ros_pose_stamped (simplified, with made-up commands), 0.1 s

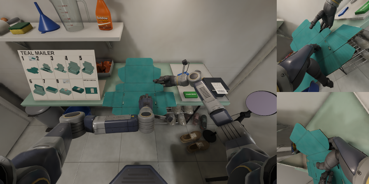R 636 -104 78, -7 99 -9, 77 -1 -63, 63, tips 15 8 124, 22 87 125, 4 86 126, -12 86 122, -28 88 110. L 476 -59 -11, 30 -2 -96, -95 7 -30, 96, tips 15 23 117, 21 -117 117, 3 -119 118, -13 -118 115, -28 -115 95. Base. Head 0 49. Camera 111 -1 562, 66 0 -75, 0 -100 0
right_pose: {position: {x: 0.6357, y: -0.1039, z: 0.0779}, orientation: {x: -0.658, y: -0.338, z: -0.265, w: 0.619}}
right_gripper: {position: 0.0633}
right_thumb: {thumb_x: 0.0150, thumb_y: 0.0084, thumb_z: 0.1242}
right_index: {index_x: 0.0217, index_y: 0.0873, index_z: 0.1250}
right_middle: {middle_x: 0.0041, middle_y: 0.0861, middle_z: 0.1258}
right_ring: {ring_x: -0.0124, ring_y: 0.0861, ring_z: 0.1218}
right_little: {little_x: -0.0276, little_y: 0.0877, little_z: 0.1096}
left_pose: {position: {x: 0.4757, y: -0.0595, z: -0.0107}, orientation: {x: -0.674, y: 0.723, z: -0.109, w: 0.102}}
left_gripper: {position: 0.0960}
left_thumb: {thumb_x: 0.0154, thumb_y: 0.0234, thumb_z: 0.1172}
left_index: {index_x: 0.0214, index_y: -0.1172, index_z: 0.1169}
left_middle: {middle_x: 0.0034, middle_y: -0.1194, middle_z: 0.1177}
left_ring: {ring_x: -0.0126, ring_y: -0.1181, ring_z: 0.1150}
left_little: {little_x: -0.0283, little_y: -0.1145, little_z: 0.0945}
base: {forward: 0.0000, left: 0.0000, turn_left: 0.000}
head: {pan: -0.001, tilt: 0.851}

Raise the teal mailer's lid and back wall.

right_pose: {position: {x: 0.6196, y: -0.1035, z: 0.0827}, orientation: {x: -0.637, y: -0.393, z: -0.307, w: 0.587}}
right_gripper: {position: 0.0600}
right_thumb: {thumb_x: 0.0151, thumb_y: 0.0076, thumb_z: 0.1250}
right_index: {index_x: 0.0213, index_y: 0.0807, index_z: 0.1250}
right_middle: {middle_x: 0.0041, middle_y: 0.0851, middle_z: 0.1248}
right_ring: {ring_x: -0.0124, ring_y: 0.0865, ring_z: 0.1217}
right_little: {little_x: -0.0276, little_y: 0.0887, little_z: 0.1086}
left_pose: {position: {x: 0.4758, y: -0.0594, z: -0.0170}, orientation: {x: -0.675, y: 0.726, z: -0.097, w: 0.089}}
left_thumb: {thumb_x: 0.0155, thumb_y: 0.0233, thumb_z: 0.1173}
left_index: {index_x: 0.0215, index_y: -0.1171, index_z: 0.1170}
left_middle: {middle_x: 0.0045, middle_y: -0.1118, middle_z: 0.1214}
left_ring: {ring_x: -0.0126, ring_y: -0.1183, ring_z: 0.1152}
left_little: {little_x: -0.0283, little_y: -0.1150, little_z: 0.0950}
base: {forward: -0.0002, left: 0.0000, turn_left: 0.000}
